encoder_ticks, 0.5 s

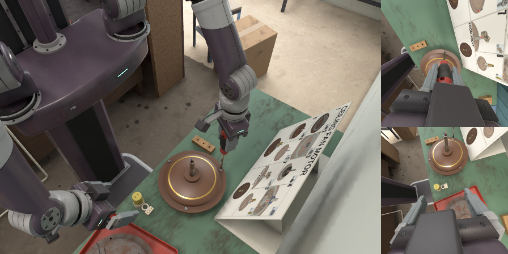R joints 21 19 47 96 54 43 -156, 373 -179 205, 4 57 -82, 100 -7 0, 94. L joints -8 31 31 84 0 34 68, 476 129 204, 0 0 -100, 87 -49 0, 34. Torso joints 853. Base. Camera 679 -282 865, -38 47 -80, 78 63 0
2290,2268,2585,3144,2659,2537,277,94,1955,2403,2405,2999,2050,2434,2826,34,853,0,0,2048

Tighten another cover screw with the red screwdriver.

2290,2268,2586,3144,2659,2537,277,94,1954,2398,2408,3005,2048,2429,3341,23,853,0,0,2048
